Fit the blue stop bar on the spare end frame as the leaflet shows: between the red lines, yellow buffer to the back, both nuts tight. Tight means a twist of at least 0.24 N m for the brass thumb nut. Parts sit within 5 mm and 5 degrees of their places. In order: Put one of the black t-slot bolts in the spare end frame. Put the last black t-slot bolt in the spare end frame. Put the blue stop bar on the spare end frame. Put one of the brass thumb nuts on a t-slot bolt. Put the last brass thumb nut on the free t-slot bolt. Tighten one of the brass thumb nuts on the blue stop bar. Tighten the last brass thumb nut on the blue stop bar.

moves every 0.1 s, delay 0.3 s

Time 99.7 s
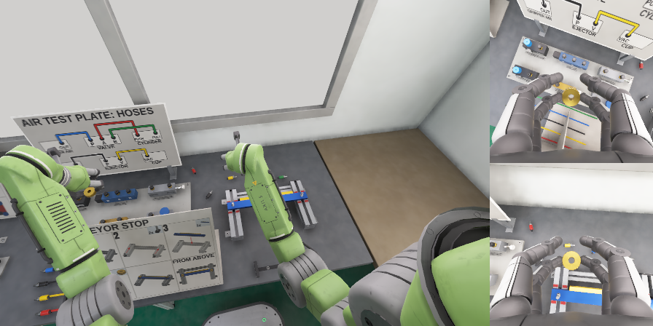C552 R490656377483576562596500527025t518480647i518520646m482521647r482479647e533639275 L378641337478589541588500548024t518520647i518480646m482479647r482521647e430624257

B499494500
Rr500515495 B499493500
Lm500514494r500484494 B499491500
B499490500
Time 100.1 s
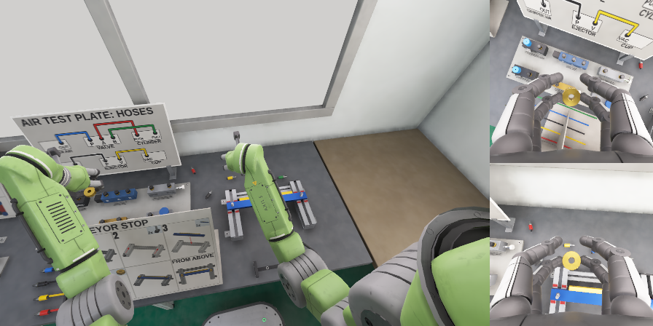C552 R490656377483576562596500527025t518480647i518520646m482521647r482479647e534639275 L378641337478589541588500548024t518520647i518480646m482479647r482521647e431624257

B499490500
Lm500515495 B499490500
Lr500485494 B499489500
Rm500485495r500516495 B499489500
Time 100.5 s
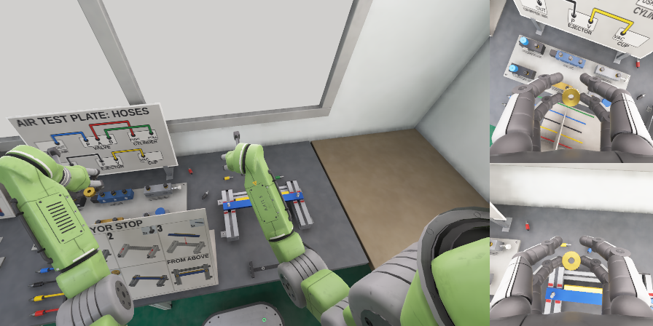C552 R490656377483576562596500527025t518480647i518520646m482521646r482479647e533639275 L378641337478589541588500548024t518520647i518480646m482479646r482521647e430624257

B499490500
Lr500485494 B499491500
Lm500516495 B499491500
B499492500
